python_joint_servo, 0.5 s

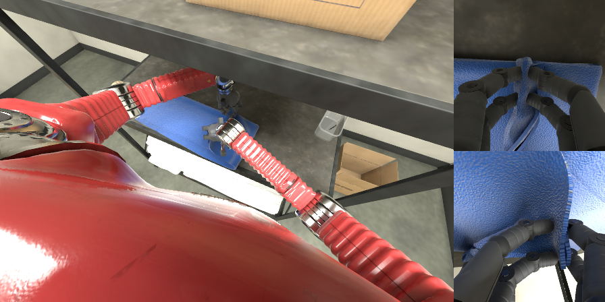R joints 30 -5 -70 86 11 -65 -50, 410 238 930, 41 48 -78, -61 78 15, 0, tips 20 19 135, 18 32 147, -18 32 147, -18 25 129. L joints 44 37 -56 88 -124 78 -50, 542 214 929, 15 -14 -98, 0 -99 15, 1, tips 18 5 146, 18 -13 145, -18 -16 145, -18 3 146. Torso joints 611. Head 25 63. Camera 71 26 1515, 41 19 -89, 42 -91 0
right.servo_j([0.524, -0.090, -1.218, 1.507, 0.184, -1.140, -0.878])
right.gripper.move(0.000)
right.move_thumb(0.020, 0.019, 0.135)
right.move_index(0.018, 0.032, 0.147)
right.move_middle(-0.018, 0.032, 0.147)
right.move_ring(-0.018, 0.025, 0.129)
left.servo_j([0.769, 0.653, -0.976, 1.539, -2.165, 1.369, -0.872])
left.gripper.move(0.001)
left.move_thumb(0.018, 0.005, 0.146)
left.move_index(0.018, -0.013, 0.145)
left.move_middle(-0.018, -0.016, 0.145)
left.move_ring(-0.018, 0.003, 0.146)
torso.move(0.611)
head.move(0.428, 1.100)

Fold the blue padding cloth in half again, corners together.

right.servo_j([0.573, -0.156, -1.292, 1.322, 0.215, -1.006, -0.939])
right.move_thumb(0.018, 0.025, 0.130)
right.move_index(0.018, -0.003, 0.133)
right.move_middle(-0.018, -0.003, 0.133)
right.move_ring(-0.018, 0.034, 0.123)
left.servo_j([0.761, 0.662, -0.991, 1.468, -2.170, 1.346, -0.924])
left.gripper.move(0.000)
left.move_thumb(0.018, -0.025, 0.125)
left.move_index(0.018, 0.028, 0.118)
left.move_middle(-0.018, 0.024, 0.119)
left.move_ring(-0.018, -0.035, 0.114)
head.move(0.429, 1.100)
